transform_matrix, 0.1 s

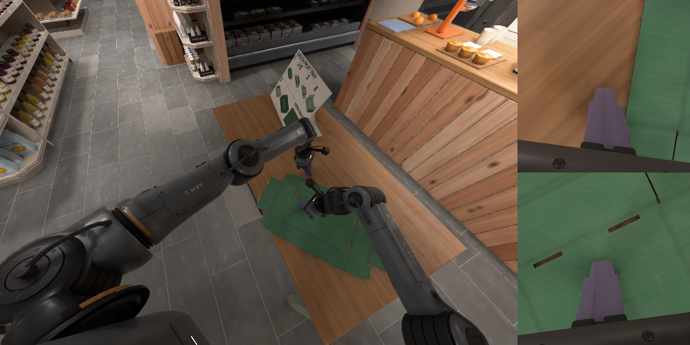R 538 87 20, 1 42 -91, 100 -3 0, 0. L 698 158 18, 10 -41 -91, -97 -23 0, 0. Base. Camera 212 46 706, 40 36 -84, 66 -75 0
right matrix: 0.023 1.000 0.015 0.538 0.905 -0.027 0.424 0.087 0.424 0.004 -0.906 0.020; gripper: 0.000
left matrix: 0.211 -0.973 0.098 0.698 -0.880 -0.233 -0.413 0.158 0.424 0.001 -0.905 0.018; gripper: 0.000
base: 0.000 0.000 0.000

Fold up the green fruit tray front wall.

right matrix: 0.026 1.000 0.014 0.537 0.907 -0.030 0.421 0.086 0.421 0.002 -0.907 0.012
left matrix: 0.212 -0.972 0.100 0.686 -0.880 -0.234 -0.413 0.158 0.425 0.000 -0.905 0.011; gripper: 0.001
